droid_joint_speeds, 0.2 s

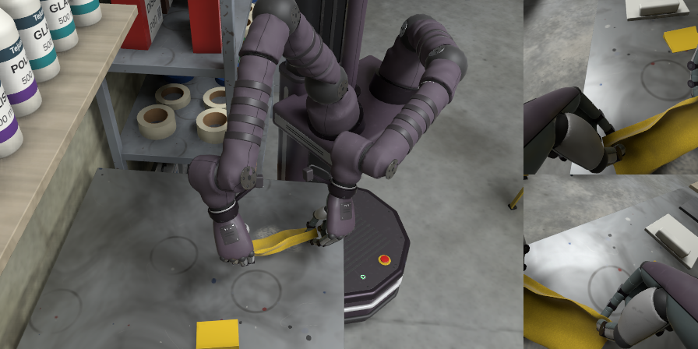R joints 78 11 18 99 12 43 -45, 276 -638 951, -17 30 -94, 89 -37 -28, 0, tips 16 31 141, 15 46 142, 7 37 68, -9 35 60, -22 35 54. L joints -43 81 38 52 124 -56 -111, 325 -485 941, -46 -18 -87, -86 35 38, 0, tips 16 -32 141, 16 -46 142, 7 -36 71, -9 -34 63, -23 -34 56. Torso joints 541. Camera 886 -1092 1968, -55 45 -71, 63 77 0

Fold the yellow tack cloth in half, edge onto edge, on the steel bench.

[-0.18, 0.23, -0.02, -0.15, -0.32, -0.02, 0.35, 1.00, 0.000, 0.000, 0.000, 0.000, 0.000, 0.000, 0.000, 0.000, 0.000, 0.000, 0.000, 0.000, 0.000, 0.000, 0.000, -0.03, 0.27, 0.06, -0.48, 0.18, -0.23, -0.32, 1.00, 0.000, 0.000, 0.000, 0.000, 0.000, 0.000, 0.000, 0.000, 0.000, 0.000, 0.000, 0.000, 0.000, 0.000, 0.000, 0.000]
